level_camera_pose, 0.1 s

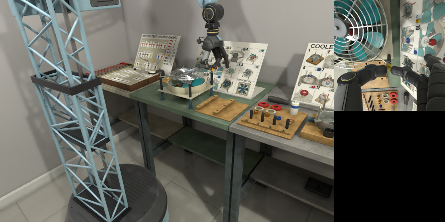R 219 363 1208, -1 100 0, 77 1 64, 7, tips 0 -17 158, 30 96 176, 0 13 160, -30 95 176. Camera 1322, -4 45 89, 100 8 0
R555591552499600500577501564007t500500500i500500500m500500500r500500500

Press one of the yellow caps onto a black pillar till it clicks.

R555592552499600500577501564000t500508496i500499501m500488494
